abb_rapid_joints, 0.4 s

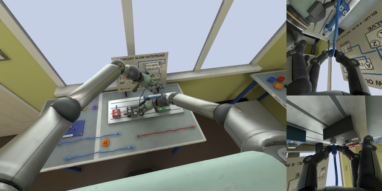R joints 43 33 -75 67 -24 6 -43, 628 -83 77, 39 65 -65, -84 54 4, 7, tips 0 -14 144, 23 84 143, 0 10 145, -23 78 145. L joints 61 3 -62 62 -54 -28 -31, 668 -160 271, 34 -51 -79, 86 50 5, 0, tips 0 3 145, 23 -78 145, 0 -7 148, -23 -77 145. Torso joints 926. Base. Camera 128 -16 846, 61 -11 -79, -18 -98 0
T_ROB_R: MoveAbsJ [43.3,33.0,-75.2,66.5,-23.8,5.7,-43.5], vmax, fine, tool0;
T_ROB_R: g_MoveTo 6.6;
T_ROB_R: Set_thumb [0.0,-14.0,143.5];
T_ROB_R: Set_index [23.0,84.3,142.9];
T_ROB_R: Set_middle [0.0,10.3,145.3];
T_ROB_R: Set_ring [-23.0,78.0,144.9];
T_ROB_L: MoveAbsJ [61.3,2.8,-62.5,62.3,-54.0,-27.8,-30.6], vmax, fine, tool0;
T_ROB_L: g_MoveTo 0.0;
T_ROB_L: Set_thumb [0.0,3.1,144.7];
T_ROB_L: Set_index [23.0,-78.0,144.7];
T_ROB_L: Set_middle [0.0,-6.9,147.7];
T_ROB_L: Set_ring [-23.0,-77.3,145.2];
Set_torso [925.7];
Set_base [0.0,0.0,0.0];

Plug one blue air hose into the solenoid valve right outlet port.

T_ROB_R: MoveAbsJ [43.2,32.3,-75.4,65.4,-23.8,5.9,-43.7], vmax, fine, tool0;
T_ROB_R: g_MoveTo 0.0;
T_ROB_R: Set_thumb [0.0,11.9,129.6];
T_ROB_R: Set_index [23.0,88.6,140.0];
T_ROB_R: Set_middle [0.0,-29.3,117.1];
T_ROB_R: Set_ring [-23.0,78.1,144.9];
T_ROB_L: MoveAbsJ [61.4,2.7,-62.4,62.1,-54.1,-27.7,-30.6], vmax, fine, tool0;
T_ROB_L: Set_thumb [0.0,-25.3,125.4];
T_ROB_L: Set_index [23.0,-78.2,144.5];
T_ROB_L: Set_middle [0.0,37.3,112.8];
T_ROB_L: Set_ring [-23.0,-77.8,145.0];
Set_base [-0.1,0.1,0.0];
